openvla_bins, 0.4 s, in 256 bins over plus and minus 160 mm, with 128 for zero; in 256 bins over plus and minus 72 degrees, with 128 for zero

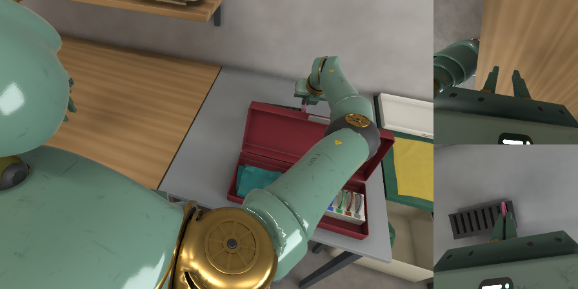R 315 -152 867, 9 22 97, 98 17 -13, 3. L -454 -96 748, -1 63 78, 25 -75 61, 30. Base. Camera 686, 1 -62 -78

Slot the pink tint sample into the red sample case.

126 125 44 124 128 130 0 128 128 128 128 128 128 70 128 128 128
